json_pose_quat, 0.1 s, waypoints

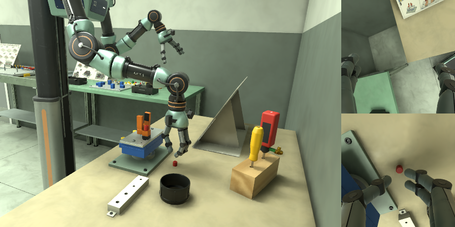R 479 -391 59, 0 0 -100, 73 -68 0, 21, tips 0 -20 145, 12 19 147, -12 19 147. L 462 259 340, 47 0 -88, -62 -71 -33, 126, tips 0 75 145, 12 -74 147, -12 -74 147. Base. Camera 453 -1171 418, 1 96 -28, 100 1 5
{"right": {"position": [0.479, -0.391, 0.059], "rotation": [0.002, 0.916, 0.401, 0.000], "gripper": 0.021, "thumb": [0.000, -0.020, 0.145], "index": [0.012, 0.019, 0.147], "middle": [-0.012, 0.019, 0.147]}, "left": {"position": [0.462, 0.259, 0.340], "rotation": [0.092, -0.897, 0.369, -0.224], "gripper": 0.126, "thumb": [0.000, 0.075, 0.145], "index": [0.012, -0.074, 0.147], "middle": [-0.012, -0.074, 0.147]}, "base": [0.000, 0.000, 0.000]}

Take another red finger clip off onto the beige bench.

{"right": {"position": [0.475, -0.396, 0.082], "rotation": [0.002, 0.876, 0.483, -0.002], "thumb": [0.000, -0.020, 0.146]}}
